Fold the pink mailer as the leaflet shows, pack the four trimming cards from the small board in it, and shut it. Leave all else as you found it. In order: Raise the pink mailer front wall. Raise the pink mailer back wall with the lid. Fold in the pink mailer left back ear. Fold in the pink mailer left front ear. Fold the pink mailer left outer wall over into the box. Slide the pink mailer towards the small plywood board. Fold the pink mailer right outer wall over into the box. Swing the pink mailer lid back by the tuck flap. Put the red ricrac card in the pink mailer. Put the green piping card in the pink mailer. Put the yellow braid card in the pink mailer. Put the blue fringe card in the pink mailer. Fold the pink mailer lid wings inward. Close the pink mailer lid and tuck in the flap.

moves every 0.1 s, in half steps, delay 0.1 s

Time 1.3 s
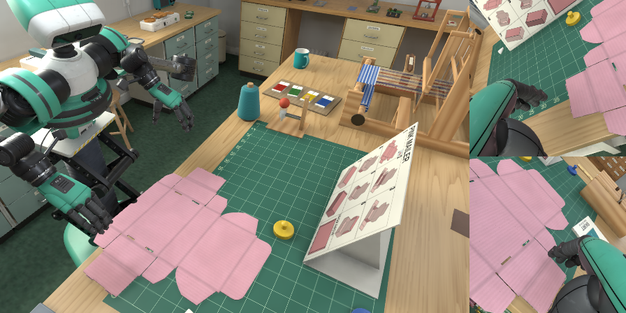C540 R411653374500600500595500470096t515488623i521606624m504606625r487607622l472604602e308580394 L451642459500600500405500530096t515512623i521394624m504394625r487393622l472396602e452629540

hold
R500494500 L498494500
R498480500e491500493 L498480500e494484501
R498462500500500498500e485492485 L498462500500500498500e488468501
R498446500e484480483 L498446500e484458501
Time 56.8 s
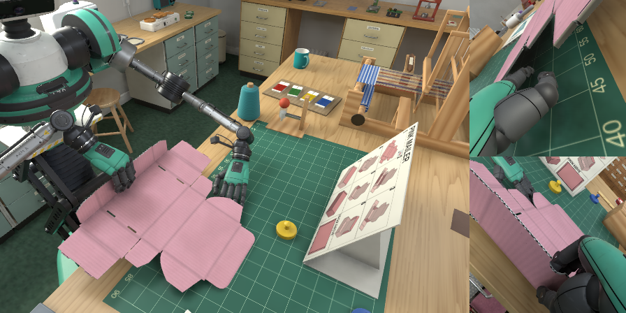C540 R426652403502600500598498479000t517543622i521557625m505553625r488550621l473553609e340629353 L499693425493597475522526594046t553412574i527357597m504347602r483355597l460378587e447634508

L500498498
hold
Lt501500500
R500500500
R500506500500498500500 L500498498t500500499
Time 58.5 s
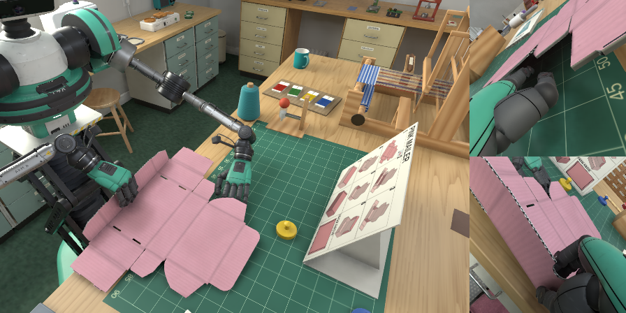C540 R425668403508600499598492484000t517542622i521557625m505552625r488549621l473553609e331632354 L501691423494597475521526594045t552412575i527357597m504347602r483355597l460378587e448633506

R500534500 L504494498500498500500
R500532500500500496500 L504494498
R500532500500500496500 L506494497t499500500
R500526500 L504494498
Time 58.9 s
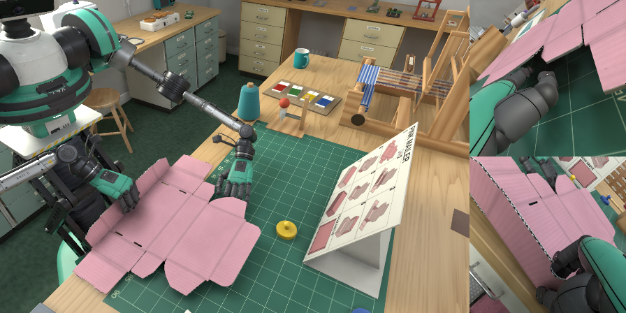C540 R425675403510599499598490484000t517542622i521557625m505552625r488549621l473553609e328634355 L502690423494597475521526594045t553412575i527357597m504347602r483355597l460378587e448632505

R500518500500500498500
R500510500 L502496498
L502498500t501500500
hold
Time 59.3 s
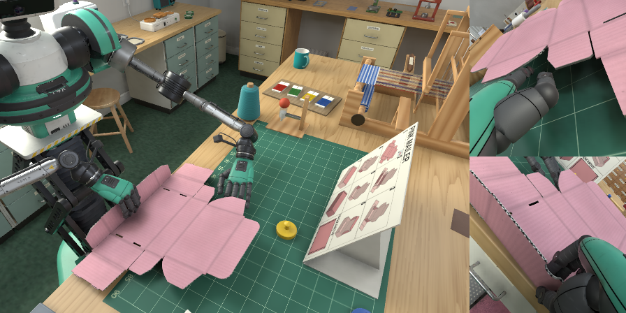C540 R425679403512599498598488484000t517542622i521557625m505552624r488549621l473553609e327635356 L503689422494597475521526594045t552412574i527357597m504347602r483355597l460378587e448632504

hold
L498502498496498500500
R500500500500502500500 L498502496492498501500t499500500
R500500500500504500500 L497504494488498501500
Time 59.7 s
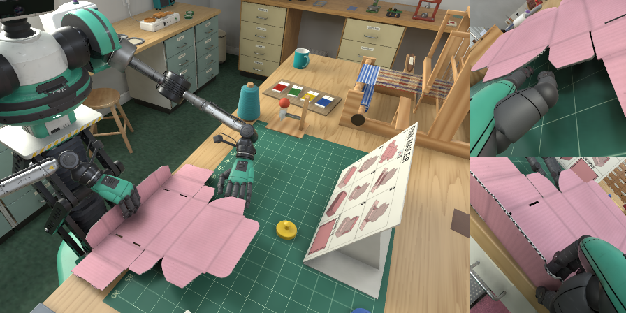C540 R425679403512599498598488484000t517542622i521557625m505552624r488549621l473553609e327635356 L503689422494596473520527594045t553412574i527357597m504347602r483355597l460378587e448632504

R500500502500504500500 L497504490484498503500
R500500500500504500500 L495506490482496504500t501500500
R500500500500504500500 L497506492484496503500
R500500500500506500500 L497506492484496501500t500501500
